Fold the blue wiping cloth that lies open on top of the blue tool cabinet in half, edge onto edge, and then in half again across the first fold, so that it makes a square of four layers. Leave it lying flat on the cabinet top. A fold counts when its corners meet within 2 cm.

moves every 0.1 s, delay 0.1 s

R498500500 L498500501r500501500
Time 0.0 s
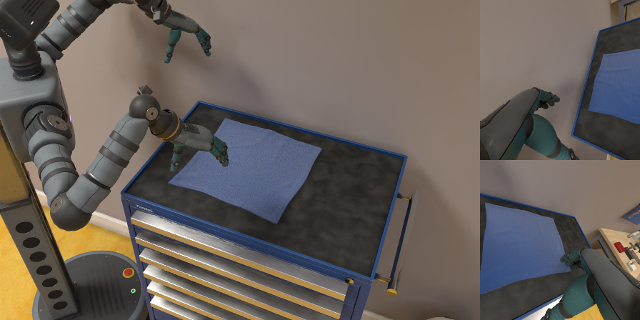C543 R474698465500600500593500538096t515488623i521606624m504606625r487607622l472604602e413687417 L461679555500600500407500462096t515512623i521394624m504394625r487393622l472396602e395652594

Rt500506501i500494501m500494500r500494500l500496502 Lt500494501i500506501m500506500r500506500l500504502
Rt500511501i500489501m500488500r500488500l500491504 Lt500489501i500511501m500512500r500512500l500509504
Rt500511501i500488501m500488500r500488500 Lt500488501i500512501m500512500r500512500
Rt500512500i500488500m500488500r500488500 Lt500487500i500512500m500512500r500512500
Rt500512500i500489500m500488500r500488500l501495503 Lt500488500i500511500m500512500r500512500l501505503
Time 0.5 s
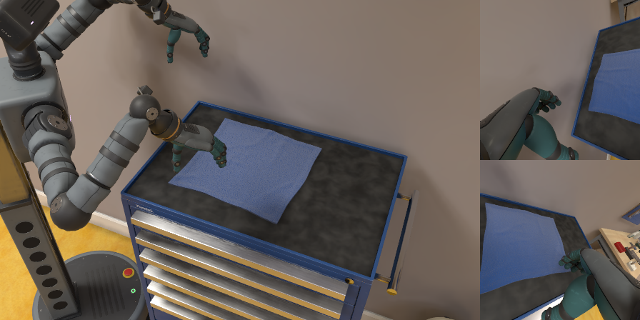C543 R474698465500600500593500538082t515498624i521595626m504595625r488596622l472596606e413687417 L461679555500600500407500462082t515502624i521405626m504405625r488405622l472404606e395652594

Rt500512500i500490500m500488500r500488500l501490503 Lt500488500i500510500m500512500r500512500l501510503
Rt500512500i500489500m500488500r500488500l500485502 Lt500488500i500511500m500512500r500512500l501515502
Rt500511500i500489500m500488500r500488500l500485501 Lt500489500i500511500m500512500r500512500l500515501
Rt500510500i500488500m500488500r500489500l500488500 Lt500491500i500512500m500511500r500511500l500512500
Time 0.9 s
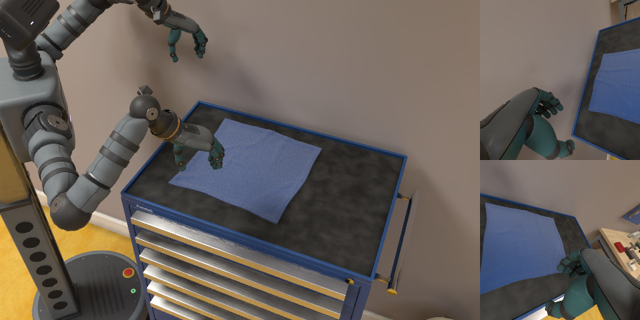C543 R474698465500600500593500538053t515513624i521581626m504580625r488580622l473585609e413687417 L461679555500600500407500462052t515487624i521419626m504420625r488420622l473415609e395652594

Rt500508500i500494500m500495500r500495500l500495500 Lt500492500i500506500m500505500r500505500l500505500
Rt500502500i500496500m500496500r500497500l500495500 Lt500498500i500504500m500504500r500503500l500505500
Rt500503500 Lt500497500
Rt500504499i500496499m500497499 Lt500496499i500504499m500503499
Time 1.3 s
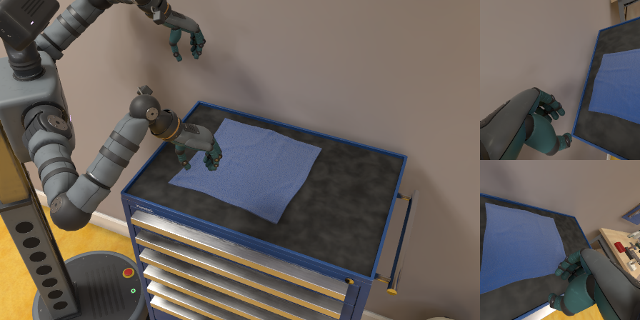C543 R474698465500600500593500538032t515523625i521570626m504570625r488570622l472573609e413687417 L461679555500600500407500462032t515477625i521430626m504430625r488430622l473427609e395652594

Rt500502500i500499500m500499500 Lt500498500i500501500m500501500
hold
Rm500501500 Lm500499500
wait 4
R497499501 L497499501
R496499501
hold
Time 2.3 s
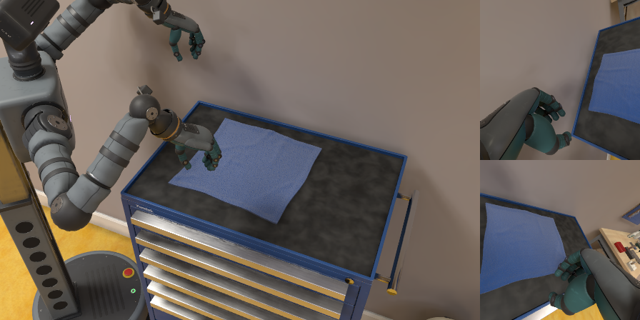C543 R473698466500600500593500538029t515525625i521568626m504569625r488570622l472571609e413687417 L461679555500600500407500462029t515475625i521432626m504431625r488430622l473429609e395652594

hold
hold
hold
L499503500500502501500
L502509498500505503500e504503498
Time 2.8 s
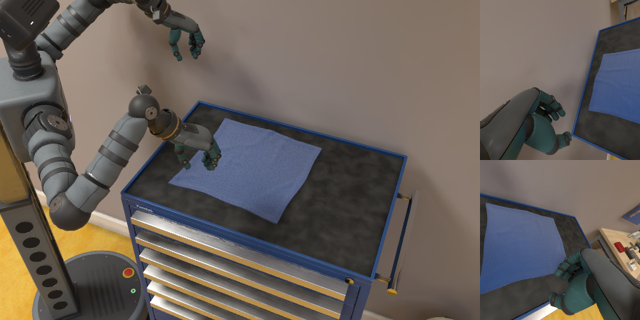C543 R473698466500600500593500538029t515525625i521568626m504569625r488570622l472571609e413687417 L461679555500600500407500463029t515475625i521432626m504431625r488430622l473429609e395652595

Re499499500 L506517496499510506500e505505497
L510525494498515508500e507508496
L513532493498519509500e510511495
L516536492497521508500e511512494
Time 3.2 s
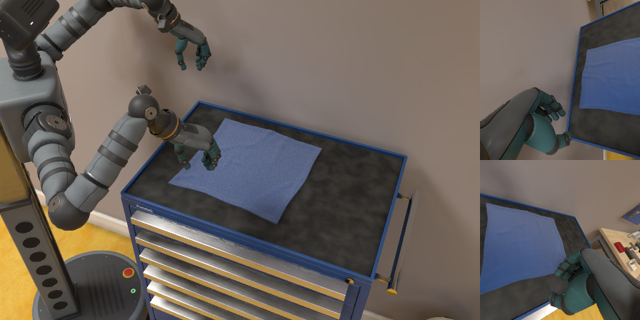C543 R473698466500600500593500538029t515525625i521568626m504569625r488570622l472571609e412686417 L464688553489599500403489480029t515475625i521432626m504431625r488430622l473429609e397654594

L518538493496522505500e511513494
L520538495495522502500e511515494
L523537497495521499500e511516494
Re500500500 L525534501495519495500e511516494
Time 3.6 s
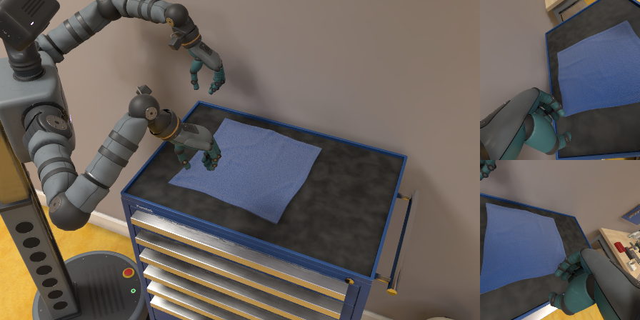C543 R473698466500600500593500538029t515525625i521568626m504569625r488570622l472571609e412687417 L473705550481598499403482514029t515475625i521432626m504431625r488430622l473429609e401660592

L525530504497517492500e509515494
L523526506499514491500e508515494
L521522507500511491500e506513494
L517516508500507491500e506511496
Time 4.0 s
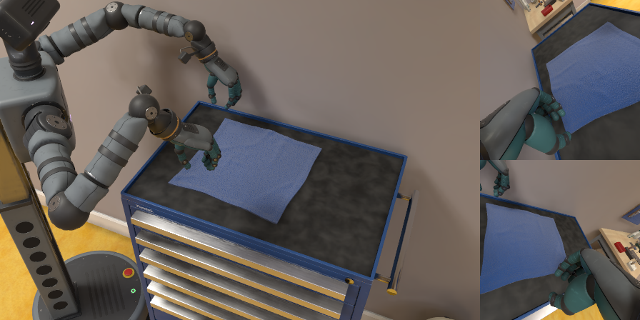C543 R473698466500600500593500538029t515525625i521568626m504569625r488570622l472571609e412686416 L485718552491600499408492538029t515475625i521432626m504431625r488430622l473429609e405666589

L512510507500505493500e504508496
L505505505501503496500
L500502502
L498500501500500499500
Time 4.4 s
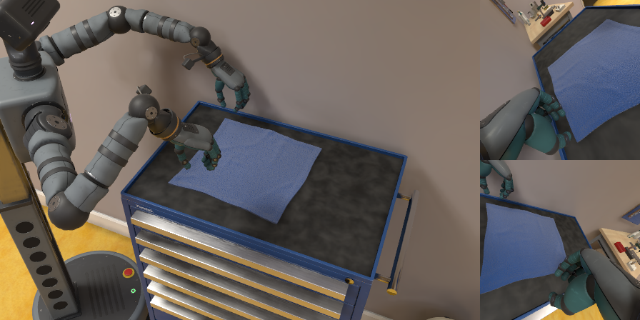C543 R473698466500600500593500538029t515525625i521568626m504569625r488570622l472571609e412686416 L490722555499600500410499544029t515475625i521432626m504431625r488430622l473429609e407669588

R498500500
hold
hold
R498501501
R497502502501501501500
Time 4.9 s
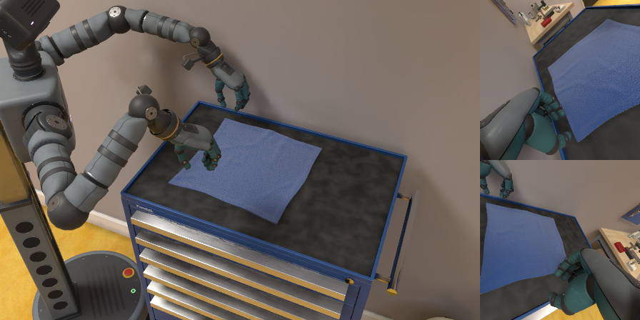C543 R473698466500600500593500538029t515525625i521568626m504569625r488570622l472571609e412686416 L490722555500600500410500544029t515475625i521432626m504431625r488430622l473429609e406669589

R497504505502502502500
R497506508503502503500
R496508510503503504500
R495509513504504505500
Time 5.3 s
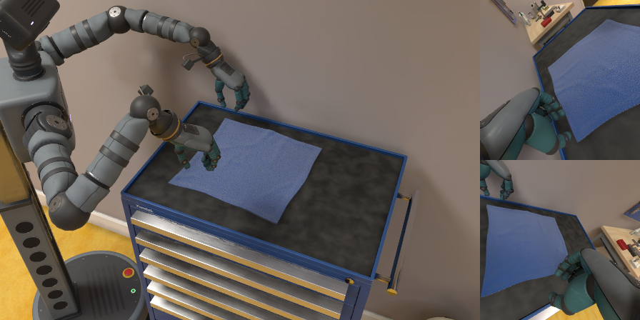C543 R473699468497600503593502536029t515525625i521568626m504569625r488570622l472571609e413687417 L490722555500600500410500544029t515475625i521432626m504431625r488430622l473429609e406669589

R495510515504505505500e510506504
R494511518504506506500e509504505 Le502501497
R493512521505506507500e511506505 L498500500
R492512523505506508500e514506507
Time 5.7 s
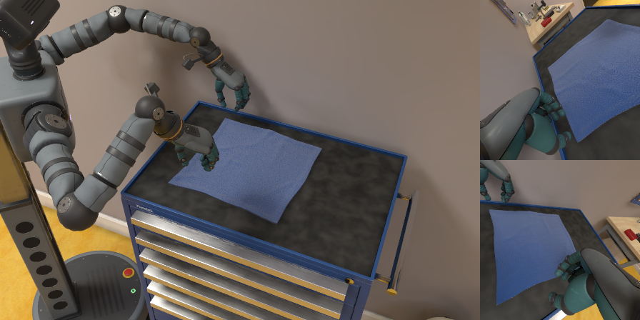C543 R471704474489599509595508529029t515525625i521568626m504569625r488570622l472571609e416689418 L490722555500600500410500544029t515475625i521432626m504431625r488430622l473429609e406669589

R491512524504507508500e515504509
R491512526503507508500e516502510
R490512526502508507500e517500512
R488511526500508507500e517498511
